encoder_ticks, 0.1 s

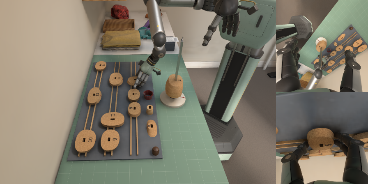R joints 96 52 -123 109 -68 -37 105, 544 -397 838, 38 -38 -84, 74 68 3, 68, tips 0 -45 145, 23 40 147, 0 41 147, -23 100 132. L joints 150 -4 -131 74 -69 69 -32, 530 12 1257, -1 0 -100, 98 -17 0, 126, tips 0 76 145, 23 -74 147, 0 -74 147, -23 -74 147. Torso joints 725. Base. Camera 1231 242 1575, -55 -50 -67, -68 74 0
3144,2642,644,3291,1271,1623,3242,68,0,-45,145,23,40,147,0,41,147,-23,100,132,3750,2007,554,2893,1261,2829,1680,126,0,76,145,23,-74,147,0,-74,147,-23,-74,147,725,0,0,2048

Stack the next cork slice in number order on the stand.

3144,2642,644,3290,1272,1623,3241,51,0,-28,143,23,27,145,0,28,145,-23,94,137,3749,2007,554,2893,1261,2829,1680,126,0,76,145,23,-74,147,0,-74,147,-23,-74,147,725,0,0,2048
